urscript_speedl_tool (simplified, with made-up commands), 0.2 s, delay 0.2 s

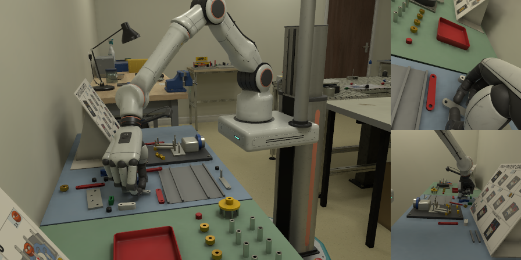R -169 440 886, 12 99 -2, -17 0 -99, 0, tips 24 50 155, 26 81 157, 9 62 99, -14 57 88, -30 56 79. Base. Camera 1264, -1 28 96, 100 2 0

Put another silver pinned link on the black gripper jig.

speedl(in_tool([-0.018, -0.142, -0.065, 0.03, -0.06, -0.29]), a=5)
rq_move(255)
set_thumb([0.000, 0.000, 0.000])
set_index([0.000, 0.000, 0.000])
set_middle([0.000, 0.000, -0.009])
set_ring([-0.002, 0.002, -0.006])
set_little([-0.003, 0.002, -0.005])
set_base([0.000, 0.000, 0.00])
